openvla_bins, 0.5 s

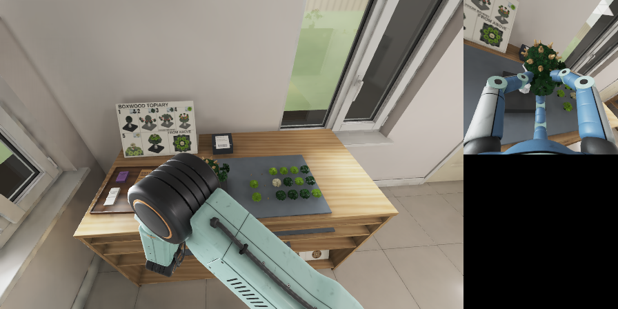R -129 134 710, 23 -62 75, 97 16 -17, 32, tips 0 -21 145, 22 13 146, -23 13 146. Base. Head -20 42. Camera 1526, 0 -74 -67

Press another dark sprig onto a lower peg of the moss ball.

128 126 133 130 129 129 32 128 128 128 128 129 128 129 129 128 128 128 128 128 128
